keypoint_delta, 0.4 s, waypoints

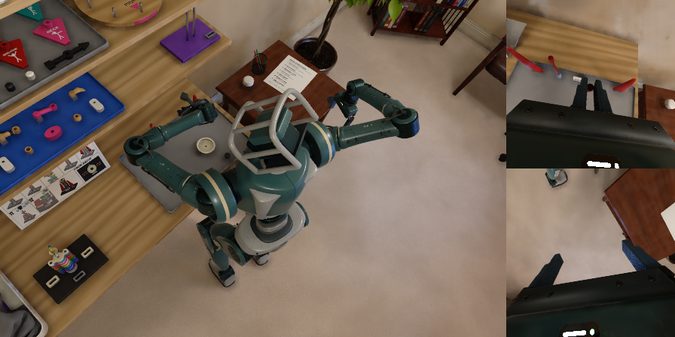R 583 1328 980, 0 100 0, -40 0 92, 110. L -109 1322 937, -53 70 48, 67 -1 74, 13. Base. Camera 1553, 13 88 46, 99 -15 0

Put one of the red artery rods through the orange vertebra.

R500500500499499500499499500 L406474389497501494503501501 B500500500
